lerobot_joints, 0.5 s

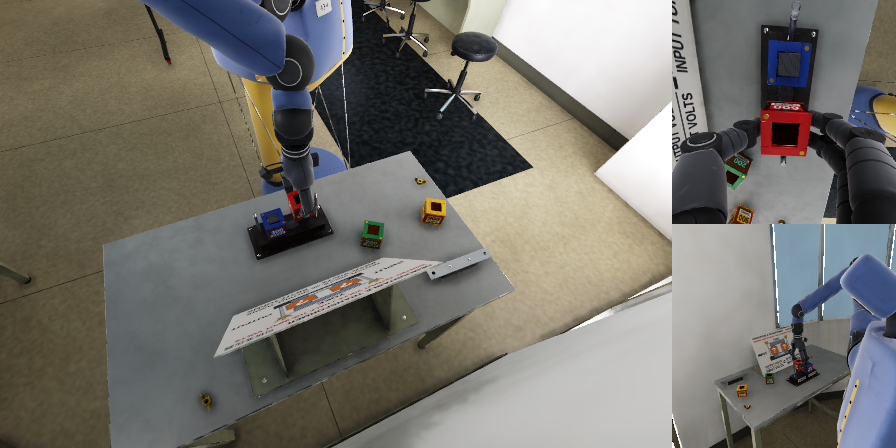R joints 6 125 -25 132 -56 14 -17, 418 -607 128, -1 -1 -100, -81 59 0, 46, tips 0 -34 176, 15 35 178, -15 35 178. Torso joints 604. Base. Camera 727 -991 783, -25 48 -84, 86 50 3
{"j1.pos": 6.4, "j2.pos": 124.5, "j3.pos": -25.3, "j4.pos": 131.8, "j5.pos": -55.6, "j6.pos": 14.4, "j7.pos": -17.3, "grip.pos": 30, "thumb_x.pos": 0.0, "thumb_y.pos": -33.8, "thumb_z.pos": 175.9, "index_x.pos": 15.2, "index_y.pos": 35.0, "index_z.pos": 177.9, "middle_x.pos": -15.2, "middle_y.pos": 35.0, "middle_z.pos": 177.7, "t1.pos": 603.8, "forward.pos": 0.0, "left.pos": 0.0, "turn_left.pos": 0.0}

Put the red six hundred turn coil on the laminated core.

{"j1.pos": 5.8, "j2.pos": 123.7, "j3.pos": -25.6, "j4.pos": 131.9, "j5.pos": -55.5, "j6.pos": 13.0, "j7.pos": -17.3, "grip.pos": 21, "thumb_x.pos": 0.0, "thumb_y.pos": -3.1, "thumb_z.pos": 164.1, "index_x.pos": 15.2, "index_y.pos": 9.2, "index_z.pos": 170.5, "middle_x.pos": -15.2, "middle_y.pos": 8.3, "middle_z.pos": 169.8, "t1.pos": 603.9, "forward.pos": 0.0, "left.pos": -0.1, "turn_left.pos": 0.0}
